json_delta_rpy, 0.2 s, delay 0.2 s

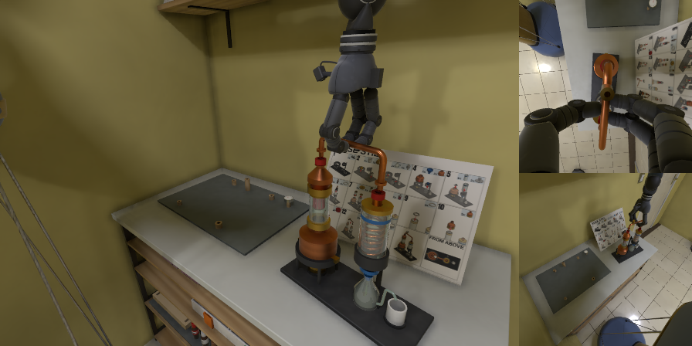R 606 -531 360, 2 3 -100, 99 -15 1, 8, tips 0 -16 159, 15 14 160, -15 14 160. Base. Camera 102 -747 535, 68 62 -38, 65 -75 -5

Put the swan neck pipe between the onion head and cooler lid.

{"arm": {"position": {"x": -0.5, "y": 0.5, "z": -0.7}, "grip": 0.00}}
